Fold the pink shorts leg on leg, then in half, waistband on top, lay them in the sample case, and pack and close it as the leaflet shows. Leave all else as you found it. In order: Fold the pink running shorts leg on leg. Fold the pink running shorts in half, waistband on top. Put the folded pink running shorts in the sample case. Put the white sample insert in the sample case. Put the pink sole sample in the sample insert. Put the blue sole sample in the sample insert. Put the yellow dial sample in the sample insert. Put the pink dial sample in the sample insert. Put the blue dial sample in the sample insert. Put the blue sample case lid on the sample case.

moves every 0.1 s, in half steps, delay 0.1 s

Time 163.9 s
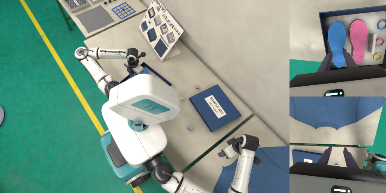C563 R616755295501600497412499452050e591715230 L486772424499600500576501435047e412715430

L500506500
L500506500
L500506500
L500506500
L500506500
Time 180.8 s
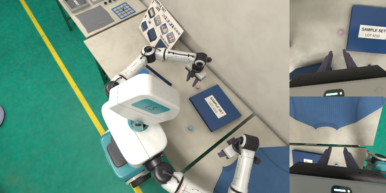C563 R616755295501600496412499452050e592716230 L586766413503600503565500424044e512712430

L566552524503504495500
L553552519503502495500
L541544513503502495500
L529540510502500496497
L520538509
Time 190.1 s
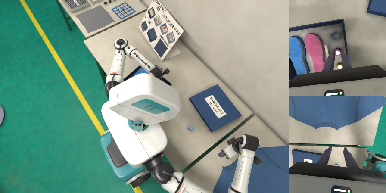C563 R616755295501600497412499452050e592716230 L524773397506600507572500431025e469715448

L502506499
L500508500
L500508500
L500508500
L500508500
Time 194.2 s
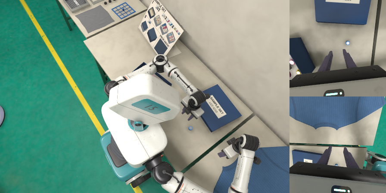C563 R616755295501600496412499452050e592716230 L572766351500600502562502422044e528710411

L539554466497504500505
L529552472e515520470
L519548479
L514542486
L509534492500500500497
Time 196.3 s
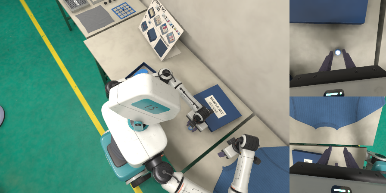C563 R616755295501600497412499452050e592716230 L583794341499600500560501420040e534723399

hold
L500500500
hold
L500500500500500500460
hold
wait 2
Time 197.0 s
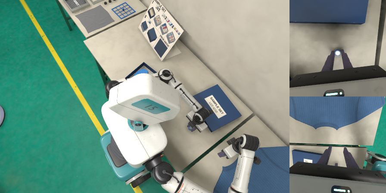C563 R616755295501600497412499452050e592716230 L583795341499600500559500420028e534724399

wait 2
L500494500
L500486500
L501478502
L503474500
L500468500
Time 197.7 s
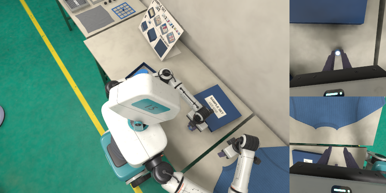C563 R616755295501600497412499452050e592716230 L583792341500600500559500420024e534723399

L497464500e501474502
L497460500
L497454500
L494446502
L493440508500498500500
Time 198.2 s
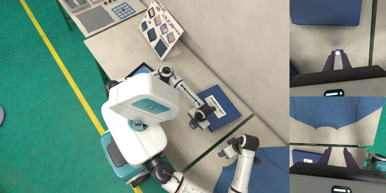C563 R616755295501600497412499452050e591716230 L582782341500600500559500420024e534717399

L488440514
L486446521500498500500
L483460527501496502500
L479472532501496502500
L475478538500496500500
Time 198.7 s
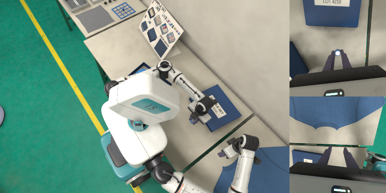C563 R616755295501600497412499452050e591716230 L579767346500600500561500421024e532710404

L471480544500496500500e474486544
L469482548501496502500
L469484551500496503500
L468486556
L465490559500496500500
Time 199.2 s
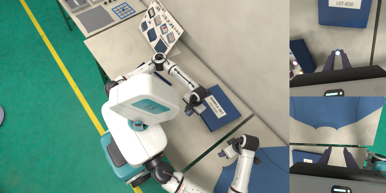C563 R616755295501600497412499452050e592716230 L572762356500600500564500423024e525708416

L462494559501496502500
L461498554501496502500
L463500553501496502500
L463498556501496502500
L461498554498496501500
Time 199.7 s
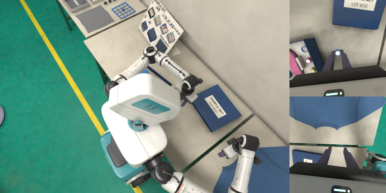C563 R616755295501600497412499452050e591716230 L561760373500600500567500426024e513709429

L460500553498496501500
L460502553501496502500e446500535
L461500554e444498532
L461500554501498502500e441502532
L461502557501496502500
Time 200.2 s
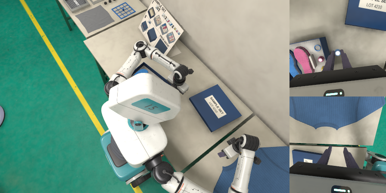C563 R616755295501600497412499452050e591716230 L551760388500600500569500428024e498710440

L464500557500496500500
L466500553500496500500
L470500545
L472502538501498502500
L477504532501498502500
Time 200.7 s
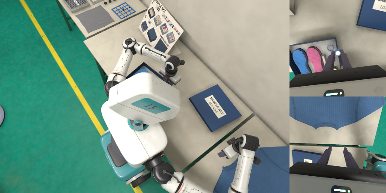C563 R616755295501600497412499452050e591715230 L541760402500600500571500430024e482711446

L482510525
L485524520500498500500
L490534513
L496534508
L498528504
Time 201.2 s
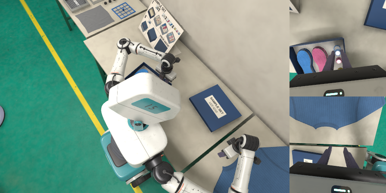C563 R616755295501600497412499452050e591715230 L536765409500600500573500431024e473714448

L498522501
L500516500
L500510500
hold
hold
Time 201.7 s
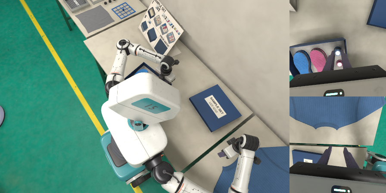C563 R616755295501600497412499452050e591715230 L536771409500600500573500431024e472716448

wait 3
L498502501
L498504501
L498506501
L501506502
L501506502
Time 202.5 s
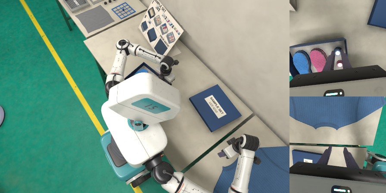C563 R616755295501600497412499452050e591715230 L536771410500600500573500431024e472716448

L500506500
L499508498
L499508498
L500506500
L500506500
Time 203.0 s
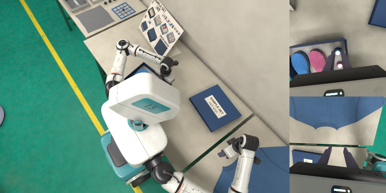C563 R616755295501600497412499452050e591715230 L536773410500600500573500431024e472717448

L500508500
L498508501
L501506502
L501508502
hold
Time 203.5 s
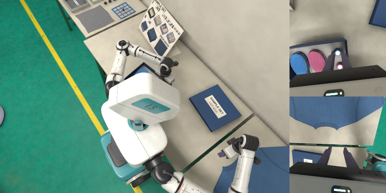C563 R616755295501600497412499452050e591715230 L536775410500600500573500431024e471718448

L500500500
hold
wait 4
L500500500500500500514
L500500500500500500511
hold
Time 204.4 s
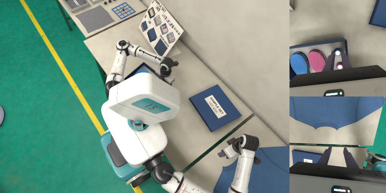C563 R616755295501600497412499452050e591715230 L536775410500600500573500431024e471718448

hold
hold
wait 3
R501500502500500500505 L500494500
R504502505500500500506e502492499 L500486500
R505504506e500490500 L500480500
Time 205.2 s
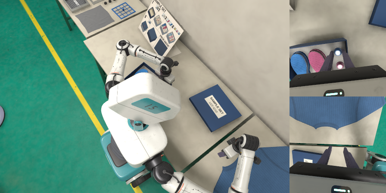C563 R616755296501600497412499452050e591715230 L536774410500600500573500431035e471718448

R505504506502500499510e501492502 L500476500
R508506509e503494503 L500472500e501494502
R509508511e502494506 L501470502500504500506e507492499
R511510514e505498509 L511468501500510500500
R515512519 L521468501500516500505
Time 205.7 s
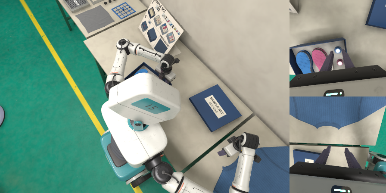C563 R618756298501600497412500452060e592713231 L536766410500600500571500430035e472715448

R517516525502500499500 L531474501502520499500
R520518528 L540484501502524499500
R520516528503500497500 L542492502503528497500
R520516528 L541500503503532497504
R519514526 L541502503503534497500
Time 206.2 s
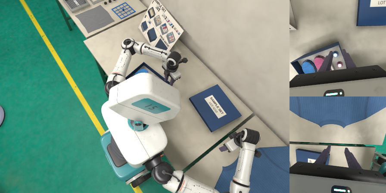C563 R623761305502600499412502452060e594714236 L546761410501600502554501416041e481713446

R517514525502502499500 L542504505503534497507
R517512525503502497500 L542504505503534497500
R519512526 L541504506503532497510
R519512526502500499500 L542504505503532497500
R519512526503500497500 L543506506503534497503
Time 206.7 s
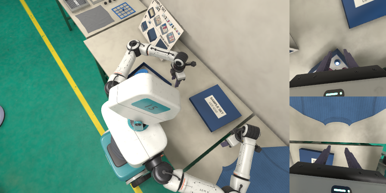C563 R628764311503600500412503453060e597715242 L556762412503600503527502404050e489713444

R520512528 L542506505503534497500
R521514529502500499500 L541504503503534497500
R519514531502500499500 L541504503503534497500
R521512529 L541504503502532496505
R521512526503500497500 L542506502502532496500
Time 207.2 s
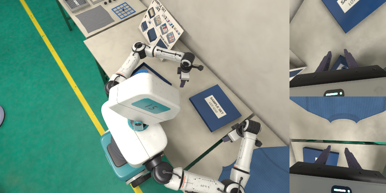C563 R633768320504600501412504453060e599717249 L568764413506600504492505400059e497714440

R521514526 L542506502503534497500
R521516526 L541508503503534497500e524494486
R520516528503502497500 L541510503503532497500
R519516526 L544514503503530497500
R517518525502500499500 L547518504503530497505
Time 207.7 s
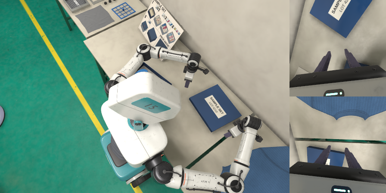C563 R639771327505600503412506454060e600717256 L578766414509600504464507407058e504713436

R517518527502500499500 L548520505502530496500
R516520526503500497500 L547524504500532497500
R517522525 L548528502503532497500
R520522525503500497500 L551530503503530497496
R519522526 L551530505503530497500
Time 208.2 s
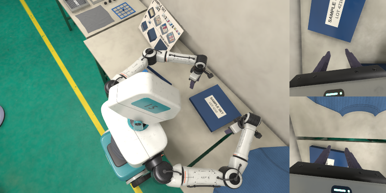C563 R644777334506600505412508454060e601719263 L593773415511599502436509423063e512715430

R517524525 L549532504503530497500
R516522523502502499500 L544530503503528497500
R516518523 L541526503502524496500
R515516519503500497500 L537522504502520496500
R513516516 L532520505503518497500
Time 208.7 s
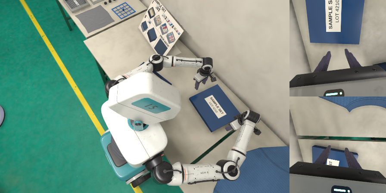C563 R648783341507600507411509455060e600721271 L605781416513599500419511442060e521718421

R510514512 L528518503502516499500
R507510512 L522516502502514499500
R508508509 L517512502502512499500
R506506508502500499500 L513508500502508499500
hold
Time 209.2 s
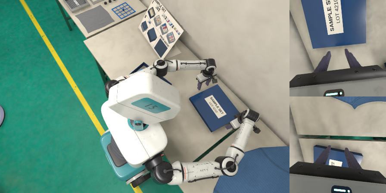C563 R651786344508599508411511455060e600722276 L611785417514599500412512454060e528719412

hold
hold
hold
R499506498 L500506500
R497514500 L498514501
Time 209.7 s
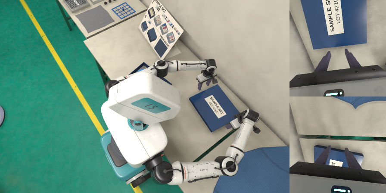C563 R651786344508599508411511455060e600722276 L611785417514599500412512455060e528719411

R498520501 L499520498
R498522501 L499522498499502498500
R497522503 L500522497
R496522501 L500520500
R496524501 L500520497
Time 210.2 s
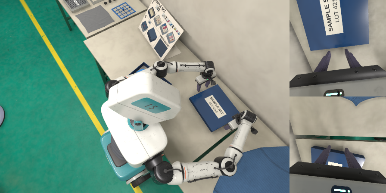C563 R650792345508599508411511455060e600725276 L611791417515599499411513455060e527722412

R497522503500502500500 L500520497502500499500
R497518503 L503518497
R498512501 L503512500
R498506501 L502506499
hold
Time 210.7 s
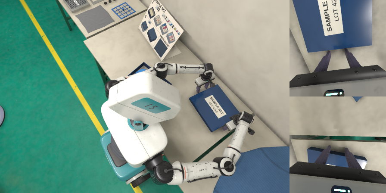C563 R650797345508599508411511456060e599727276 L612795416515599500411513455060e528724411

hold
L500500500
hold
R498500504 L502500496
R496500508 L504500492
R495500509 L506500488
R495500509 L507500489
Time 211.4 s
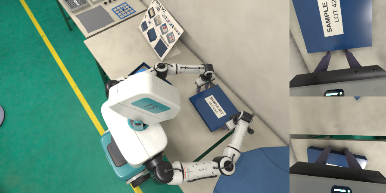C563 R649797346508599508411511456060e599727276 L612795416515599500411513455060e528725410

R493500513 L506500488
R493498516 L506498485
L507498484
hold
hold
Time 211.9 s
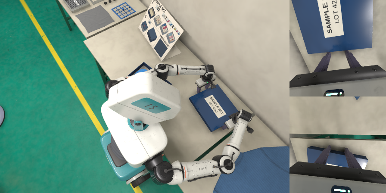C563 R649797346509599506411511456060e599727278 L612795415514599502412513455060e529724408

R491498515
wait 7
R493496516 L506496482
R493490516 L506490482
R490482516 L506484482
R490476516 L506476482
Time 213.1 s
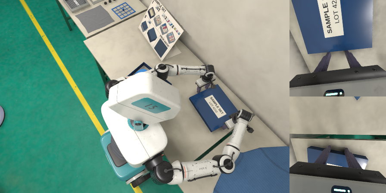C563 R649796346509599506411511456060e599727278 L612795415514599502412513455060e529724408

R490470516 L506470482
R490464516 L506466482
R488460514 L503460482
R487456513 L502456480
R493458501 L493458498
